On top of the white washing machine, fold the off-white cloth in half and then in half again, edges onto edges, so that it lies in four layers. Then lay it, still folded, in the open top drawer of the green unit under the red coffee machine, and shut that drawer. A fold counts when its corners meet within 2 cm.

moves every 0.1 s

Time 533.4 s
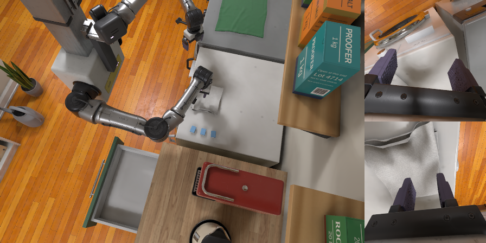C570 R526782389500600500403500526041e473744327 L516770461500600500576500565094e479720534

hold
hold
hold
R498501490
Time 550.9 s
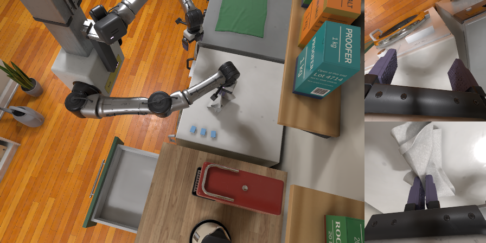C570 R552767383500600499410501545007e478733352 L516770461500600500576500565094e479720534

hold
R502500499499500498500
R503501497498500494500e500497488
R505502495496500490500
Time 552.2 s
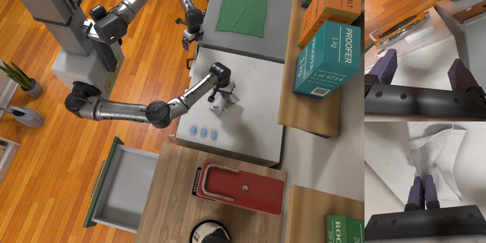C570 R557768379531594484416535542007e476733340 L516770461500600500576500565094e479720534

hold
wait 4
R498504501
R494509503
R490515505
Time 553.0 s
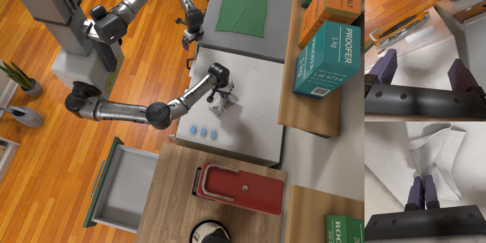C570 R556770380531594484416535542007e476734339 L516770461500600500576500565094e479720534

R487519507500499500500
R485520508500498501500
R484520507501498502500
R483521507502498504500e498508491
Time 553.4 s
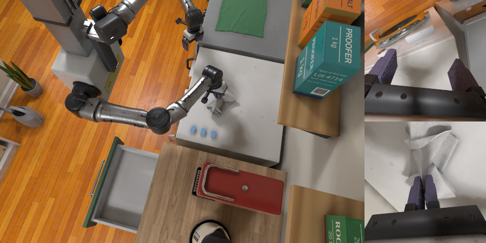C570 R550778383530594485415534540007e475739335 L516770461500600500576500565094e479720534

R484520507502498505500
R488516506502498505500
R492512504502498504500
R496505502
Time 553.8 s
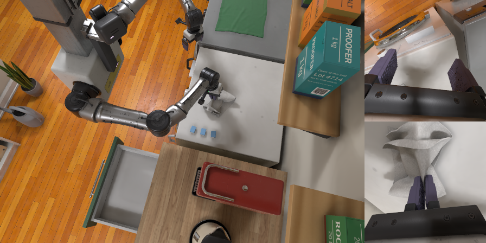C570 R544786386524596489412526539007e475742333 L515770461500600500576500565094e479720534

hold
hold
R501501501500503500500
R503503503500507500500
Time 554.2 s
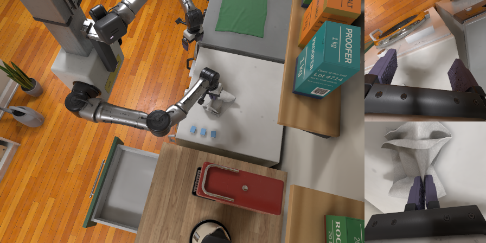C570 R544786386524596489413526541007e475742333 L516770461500600500576500565094e479720534

R506505505500513500500
R508507506500516501500
R507509506502515503500
R505511505504513504500
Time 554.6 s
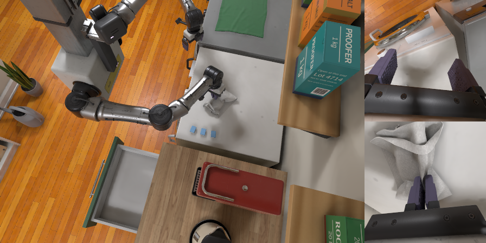C570 R547790388518597486423523560007e477744341 L516770461500600500576500565094e479720534

R503512503506511506500
R502512503507508508500
R502510502506505507500
R501507503504503505500
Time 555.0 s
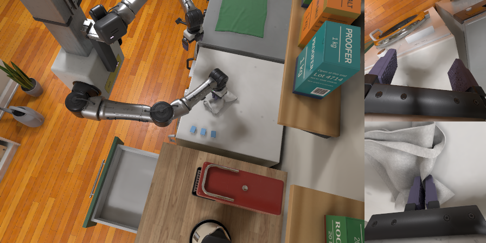C570 R548794390507600494429509569007e477748346 L516770461500600500576500565094e479720534

hold
hold
R500502500500500500500
hold
hold
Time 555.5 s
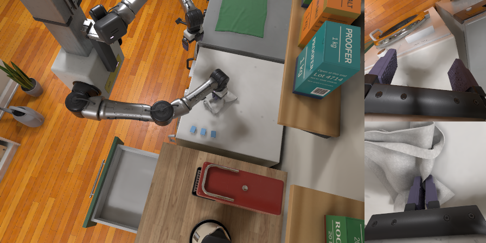C570 R548795390505600494429508570007e477749347 L516770461500600500576500565094e479720534

R501500499502500502500
R503498498504500503500
R506499496504500503500
R508500494502500503500
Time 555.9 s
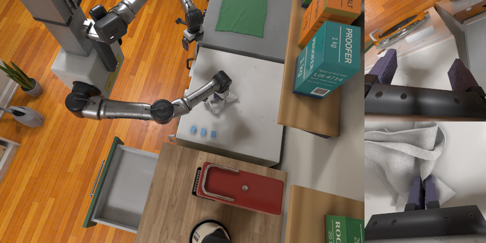C570 R550794388501600499429501571007e478749349 L516770461500600500576500565094e479720534

R508500495
R506500497
hold
hold
hold
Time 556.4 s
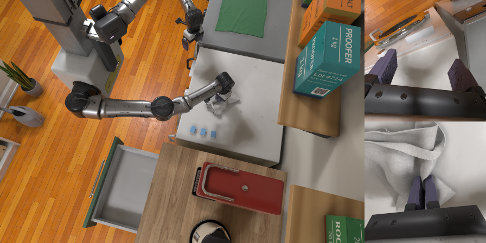C570 R552794387500600499429501571007e478748353 L516770461500600500576500565094e479720534

hold
R500497499
R501494499501501500500
R503491498501502500500
R504491497500502500500
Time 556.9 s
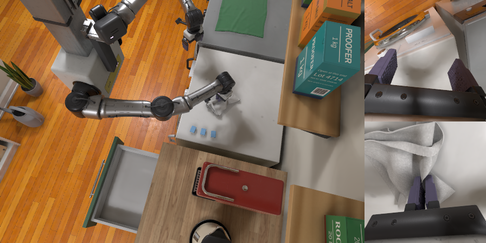C570 R553792387500600500430500572006e478747353 L516770461500600500576500565094e479720534

R505495495
R505500494
R504505495
R503508497
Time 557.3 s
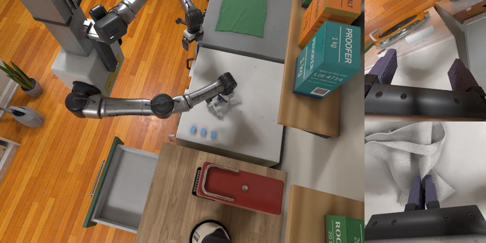C570 R554791385500600500431500572006e478746355 L516770461500600500576500565094e479720534

R502508499
R501506499
hold
hold
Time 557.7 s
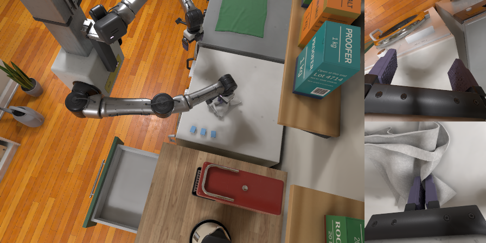C570 R555794384500600500431500572007e478747356 L516770461500600500576500565094e479720534

hold
R496501500
R491501500
R485501499
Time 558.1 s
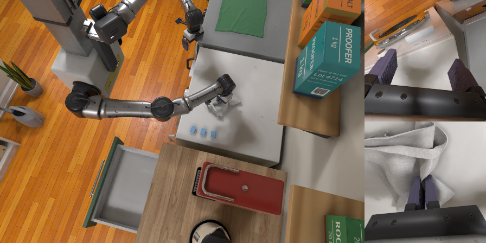C570 R553794384500600500431501572007e478748352 L516770461500600500576500565094e479720534

R480500498e497502466
R478500498e496500467
R477500498
R477501499
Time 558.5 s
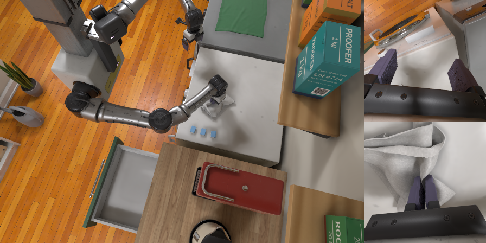C570 R544794384501600499431501572007e476749338 L516770461500600500576500565094e479720534

R477501499
R477501499
R479501499
R484501499
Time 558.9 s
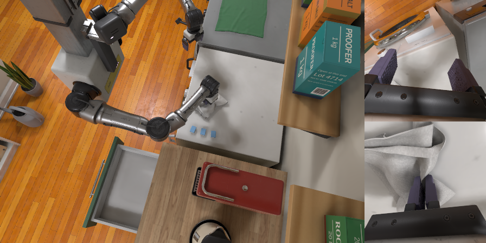C570 R534794383501600499431501572007e473751329 L516770461500600500576500565094e479720534

R489501499
R494501500
hold
hold
R500500500
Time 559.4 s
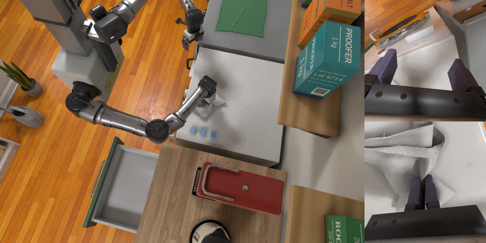C570 R531794383500600500431500572007e473751326 L516770461500600500576500565094e479720534

R500500500500500500524
hold
hold
hold
hold
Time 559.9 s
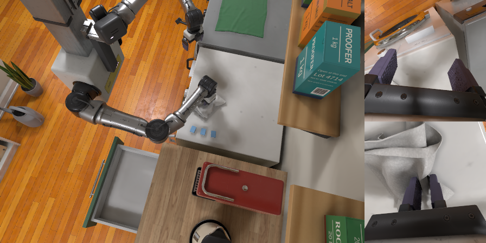C570 R531794383500600500431501572024e473751326 L516770461500600500576500565094e479720534

hold
hold
hold
R500499500
R500494500
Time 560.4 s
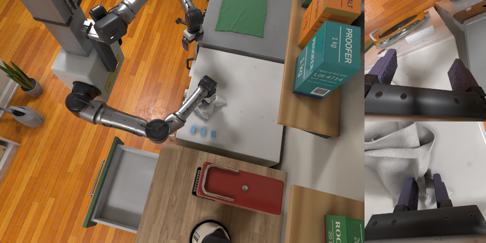C570 R531794383500600500431500572031e473751326 L516770461500600500576500565094e479720534

R500487500500501500503
R501479501500504500500e501487501
R503474503500509500507e502482504
R508478506500519500500
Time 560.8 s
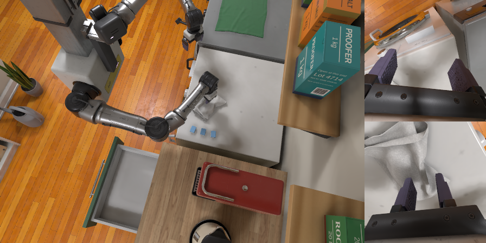C570 R532785384500600499439501579038e473746327 L516770461500600500576500565094e479720534

R511486509500528500503
R512491511500534500500
R513493512500536500500
R513495511500537499500
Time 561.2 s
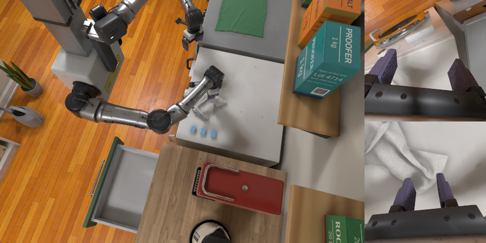C570 R538781389500600500486500599041e476743335 L516770461500600500576500565094e479720534

R512497510500537499500
R511500509500537499500e504497517
R510502509500536500500e503498517
R510502509500536500500e502499519
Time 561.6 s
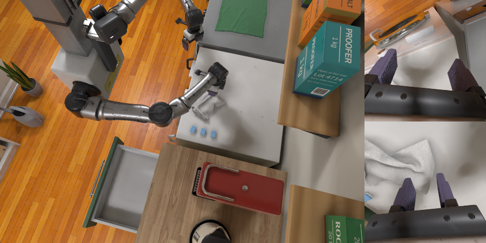C570 R543781393500600499540501591041e477742343 L516770461500600500576500565094e479719534

R510502508500535500500e501499518
R508501507500527499500
R505500505500518499500
R503500502500509500500
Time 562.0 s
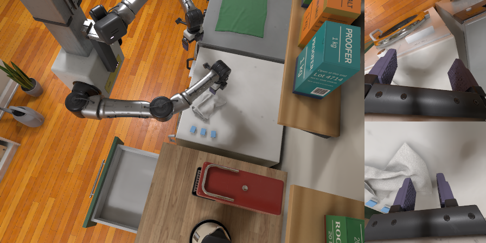C570 R546781395500600499570500571041e478742350 L516770461500600500576500565094e479720534

R501501500500503500500
hold
R500500500
R500500500
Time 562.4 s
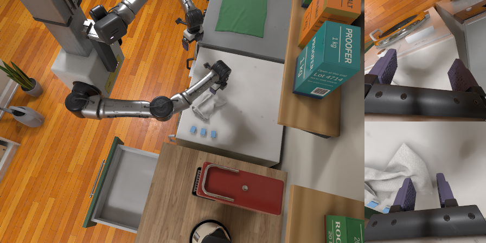C570 R546781395500600499571500570041e478742350 L516770461500600500576500565094e479720534

R501504498500499500500
R502510494499497501503
R504517490498496502500
R505521489497495503500
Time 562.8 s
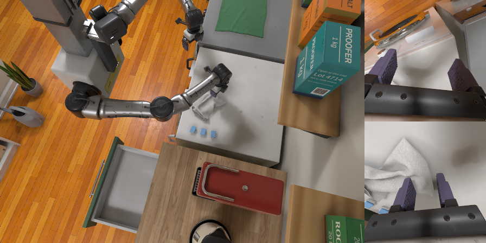C570 R547787392498600497568503573041e478744351 L516770461500600500576500565094e479720534

R504520491498496502500
R502517494499498501503
R501513497
R500511499
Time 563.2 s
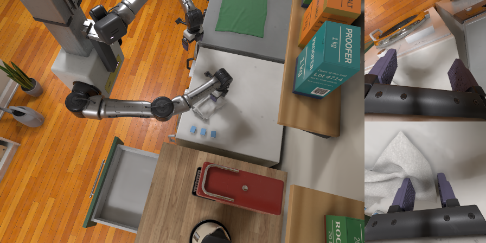C570 R548793390496600496566505575044e478748352 L516770461500600500576500565094e479720534

R500510500
R500509500
R500507500
R500505500500499500489
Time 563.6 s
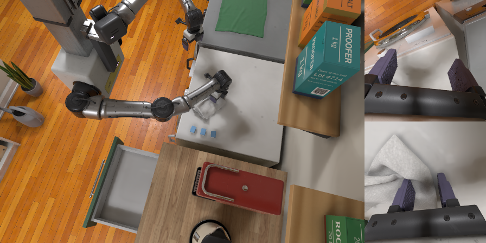C570 R548797390497600496565506575044e478750353 L516770461500600500576500565094e479720534

R498503499
R496503497500500500479
R496503496
R496503496500500500490
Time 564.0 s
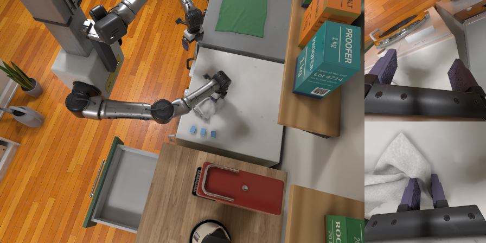C570 R547797388497600495565506576020e478750350 L516770461500600500576500565094e479720534

R495504495501500500490
R495504495
R496504496500500501493
R497504498500500501493
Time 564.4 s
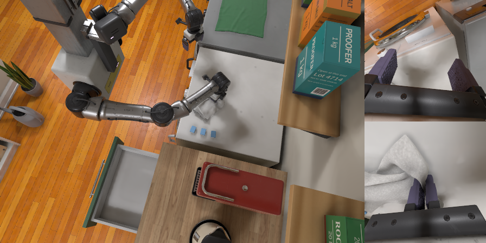C570 R546796387496600495565506576007e477751347 L516770461500600500576500565094e479720534

hold
hold
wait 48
R498500499501500500500
R497493497e498493491
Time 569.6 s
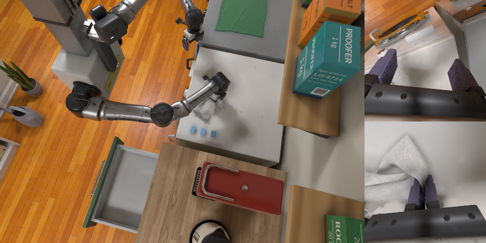C570 R546796387497600496565505576006e477751346 L516770461500600500576500565094e479720534

R495485496502500499490
R496477495503500498500
R497478496503500498500
R498485497502500498500
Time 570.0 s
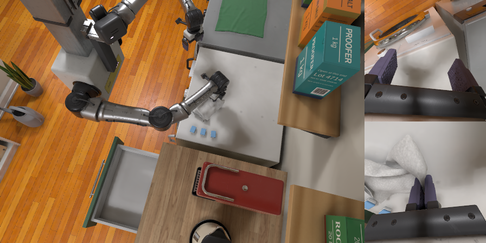C570 R544788385499600500565501576004e476747339 L516770461500600500576500565094e479720534

R499493499
hold
hold
R500500500
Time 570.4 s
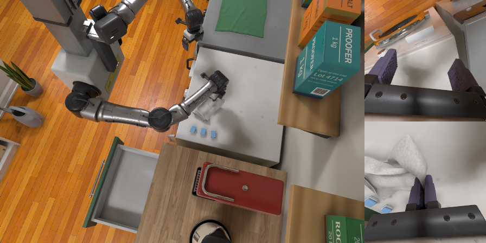C570 R543786385500600500565500576004e476746338 L516770461500600500576500565094e479720534

hold
hold
R498494498
R496487495500498500500
R494477491500497500500
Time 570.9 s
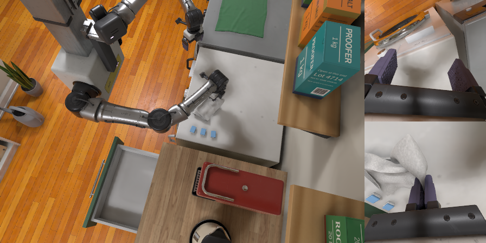C570 R542782383501600500564500577004e476745337 L516770461500600500576500565094e479720534

R491471489500496501500
R490466489500495501500
R491465489500494500500
R492464490500493500500e496479490
